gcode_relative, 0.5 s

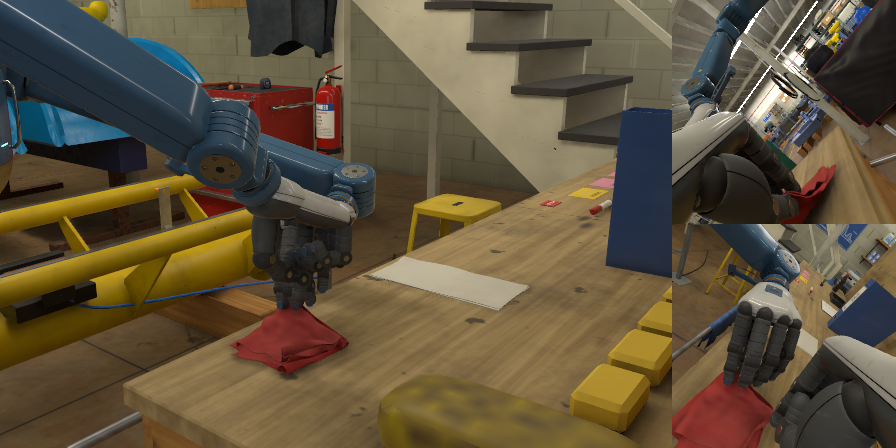R 730 -439 974, 6 6 -100, 73 67 8, 0, tips 30 63 114, 25 66 176, 8 62 106, -14 57 94, -32 55 85. L 720 -335 920, -18 -59 -79, 56 60 -58, 0, tips 18 -56 177, 31 -73 179, 5 -73 179, -18 -70 173, -39 -73 155. Camera 682 -1381 1345, 10 96 -28, 99 -11 -1

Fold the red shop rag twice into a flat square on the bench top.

T1 G91 G1 X4.9 Y2.9 Z0.7 A-0.3 B1.3 C1.1 S0.0
T2 G91 G1 X-0.6 Y-0.6 Z0.2 A0.0 B0.0 C0.0 S0.5
